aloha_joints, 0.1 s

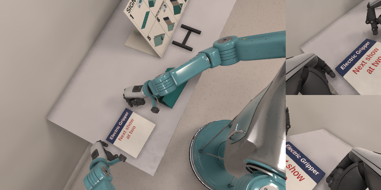R joints 59 -5 -66 75 16 -65 63, 545 147 33, 3 28 -96, 97 21 9, 0, tips 21 44 80, 17 47 124, 6 44 74. L joints 104 67 -123 92 105 -30 8, 515 352 30, -19 -24 -95, -97 22 13, 30, tips 15 -15 124, 15 -78 125, 6 -43 74. Torso joints 266. Base. Camera 294 322 973, 24 -24 -94, -84 -53 -8
[1.812, 1.172, -2.146, 1.605, 1.828, -0.522, 0.132, 0.32, 0.015, -0.015, 0.124, 0.015, -0.078, 0.125, 0.006, -0.043, 0.074, 1.022, -0.082, -1.149, 1.309, 0.275, -1.126, 1.092, 0.00, 0.021, 0.044, 0.080, 0.017, 0.047, 0.124, 0.006, 0.044, 0.074, 0.266, 0.000, 0.000, 0.000]

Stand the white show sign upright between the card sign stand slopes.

[1.813, 1.173, -2.147, 1.606, 1.826, -0.520, 0.134, 0.32, 0.015, -0.015, 0.124, 0.015, -0.078, 0.125, 0.006, -0.043, 0.074, 1.034, -0.077, -1.182, 1.284, 0.288, -1.092, 1.115, 0.00, 0.021, 0.045, 0.081, 0.017, 0.047, 0.125, 0.006, 0.044, 0.075, 0.266, 0.000, 0.000, 0.000]
